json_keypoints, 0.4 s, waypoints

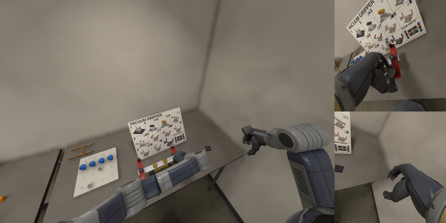R 393 -392 366, 0 0 -100, 92 -39 0, 44, tips 15 18 124, 24 76 125, 6 76 125, -10 40 66, -22 39 59. L 462 -118 133, 0 0 -100, -82 -57 0, 23, tips 17 -21 106, 17 -73 108, 6 -44 69, -10 -40 61, -22 -40 55. Base. Camera 120 -8 801, 79 -5 -61, -7 -100 0
{"right": {"points": [393.2, -391.7, 485.8, 364.0, -379.2, 365.8, 422.7, -404.0, 365.9], "thumb": [14.6, 17.6, 124.2], "index": [23.9, 76.4, 125.2], "middle": [6.3, 76.2, 125.4], "ring": [-9.8, 40.1, 65.9], "little": [-21.5, 38.8, 59.3]}, "left": {"points": [461.7, -118.3, 252.8, 444.1, -130.3, 132.8, 479.4, -105.6, 132.8], "thumb": [17.1, -20.5, 106.4], "index": [16.6, -73.0, 107.7], "middle": [6.3, -44.1, 68.9], "ring": [-10.0, -40.1, 60.7], "little": [-21.7, -39.7, 55.0]}, "base": [0.0, 0.0, 0.000]}

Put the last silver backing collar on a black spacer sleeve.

{"right": {"points": [392.7, -390.7, 486.2, 363.6, -378.2, 366.1, 422.8, -403.2, 366.3], "thumb": [14.7, 17.6, 124.2], "index": [23.9, 76.4, 125.1], "middle": [6.3, 76.9, 124.9], "ring": [-10.0, 39.9, 65.8], "little": [-21.3, 38.7, 59.3]}, "left": {"points": [461.4, -118.2, 269.7, 444.2, -130.6, 149.7, 479.5, -105.9, 149.8], "thumb": [17.0, -20.4, 105.9], "index": [16.5, -73.3, 107.5], "middle": [6.3, -43.8, 73.3], "ring": [-10.0, -39.9, 64.3], "little": [-20.7, -38.7, 59.0]}, "base": [0.0, 0.1, 0.001]}
